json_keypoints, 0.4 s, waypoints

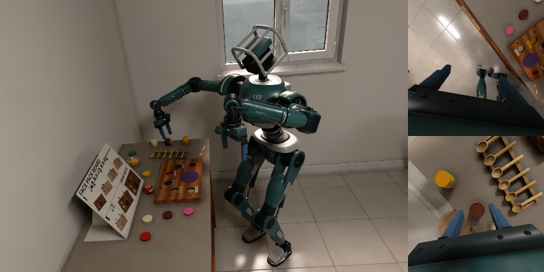R 385 -504 77, -10 24 -97, 90 44 1, 58. L 470 299 351, 0 0 -100, 0 -100 0, 110. Base. Camera 1138 1156 1017, -46 -75 -47, -82 57 -9
{"right": {"points": [397.7, -532.9, 192.9, 350.6, -521.4, 76.5, 420.0, -487.0, 77.6]}, "left": {"points": [469.7, 299.4, 470.8, 469.6, 234.4, 350.8, 469.6, 364.4, 350.8]}, "base": [0.0, 0.0, 0.000]}

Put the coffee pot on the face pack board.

{"right": {"points": [400.3, -536.9, 150.0, 352.2, -525.4, 33.9, 422.2, -491.9, 34.2]}, "left": {"points": [469.5, 299.2, 470.9, 469.5, 234.2, 350.9, 469.5, 364.2, 350.9]}, "base": [-0.1, 0.0, 0.000]}
